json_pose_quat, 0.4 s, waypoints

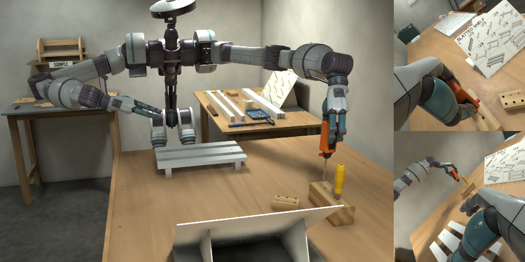R 561 -158 1078, -43 80 -42, 88 47 0, 119, tips 21 -14 152, 30 129 154, 6 130 155. L 1027 438 1066, -3 -4 -100, -97 24 3, 31, tips 38 -32 152, 28 -88 155, 5 -80 153. Base. Camera 2153 -198 1496, -94 15 -31, 16 99 -3
{"right": {"position": [0.561, -0.158, 1.078], "rotation": [0.461, -0.435, -0.723, -0.275], "gripper": 0.119, "thumb": [0.021, -0.014, 0.152], "index": [0.030, 0.129, 0.154], "middle": [0.006, 0.130, 0.155]}, "left": {"position": [1.027, 0.438, 1.066], "rotation": [0.024, 0.616, -0.788, 0.003], "gripper": 0.031, "thumb": [0.038, -0.032, 0.152], "index": [0.028, -0.088, 0.155], "middle": [0.005, -0.080, 0.153]}, "base": [0.000, 0.000, 0.000]}

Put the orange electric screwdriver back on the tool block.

{"right": {"rotation": [0.462, -0.434, -0.722, -0.277], "middle": [0.006, 0.130, 0.154]}, "left": {"position": [1.028, 0.440, 1.055], "rotation": [0.018, 0.616, -0.787, 0.002], "gripper": 0.017, "thumb": [0.036, -0.070, 0.139], "index": [0.029, -0.059, 0.146], "middle": [0.006, -0.071, 0.149]}}
